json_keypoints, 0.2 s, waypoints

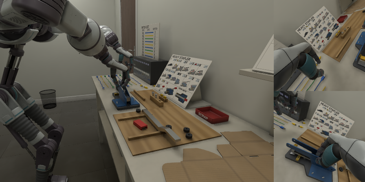R 576 -132 114, 1 10 -100, 98 17 3, 6, tips 22 45 153, 31 69 155, 6 73 155. L 640 150 157, 0 0 -100, -97 26 0, 13, tips 22 -35 153, 23 -82 155, 8 -54 93. Camera 534 -1143 385, 14 95 -30, 99 -14 0
{"right": {"points": [574.3, -144.1, 233.6, 563.0, -134.5, 113.8, 588.5, -130.1, 114.6], "thumb": [21.9, 44.7, 153.1], "index": [30.6, 69.3, 155.2], "middle": [6.4, 72.7, 154.9]}, "left": {"points": [640.2, 149.4, 276.6, 624.1, 153.9, 156.7, 655.8, 145.3, 156.6], "thumb": [21.6, -34.5, 153.2], "index": [23.5, -81.8, 155.2], "middle": [8.5, -53.9, 93.0]}}

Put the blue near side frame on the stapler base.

{"right": {"points": [575.3, -143.6, 244.5, 563.4, -134.1, 124.7, 589.6, -129.4, 125.5], "thumb": [22.1, 43.9, 153.2], "index": [30.6, 70.0, 155.1], "middle": [6.9, 73.9, 156.5]}, "left": {"points": [640.4, 149.5, 276.6, 624.1, 154.0, 156.7, 656.2, 145.3, 156.6], "thumb": [21.7, -34.6, 153.2], "index": [23.3, -81.9, 155.2], "middle": [8.4, -53.9, 93.2]}}
